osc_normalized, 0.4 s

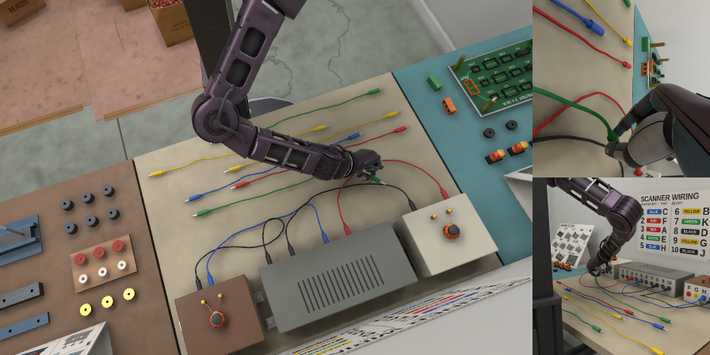R 233 -428 55, 45 -42 -79, 68 73 0, 1, tips 12 30 104, 13 50 105, 6 36 56, -8 35 50, -18 34 45. Base. Camera -41 -739 965, 1 36 -93, 99 -14 -5

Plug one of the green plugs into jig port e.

[0.105, -0.081, -0.004, 0.003, -0.004, -0.356, 1.00, 0.000, 0.000, 0.000, 0.000, 0.000, 0.000, 0.000, 0.000, 0.000, 0.000, 0.000, 0.000, 0.000, 0.000, 0.000, 0.000, 0.000, 0.000]
